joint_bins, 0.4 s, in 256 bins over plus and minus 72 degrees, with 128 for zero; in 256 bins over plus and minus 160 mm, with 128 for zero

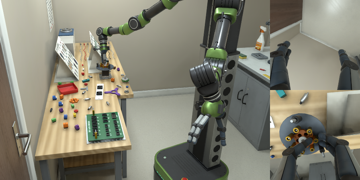R joints 58 47 30 26 -102 47, 430 -695 920, -2 -6 -100, -25 -97 7, 16, tips 0 -16 146, 12 18 147, -12 18 147. L joints 41 37 76 -30 -114 -46, 532 685 1090, 33 34 -88, -94 6 -33, 126, tips 0 75 145, 12 -74 147, -12 -74 147. Torso joints 748. Base. Camera 1101 1258 1654, -40 -81 -43, -90 44 1

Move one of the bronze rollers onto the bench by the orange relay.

128 128 128 128 128 128 21 128 131 128 128 126 128 128 126 128 128 128 128 128 128 128 255 128 128 128 128 128 128 128 128 128 128 128 128 128
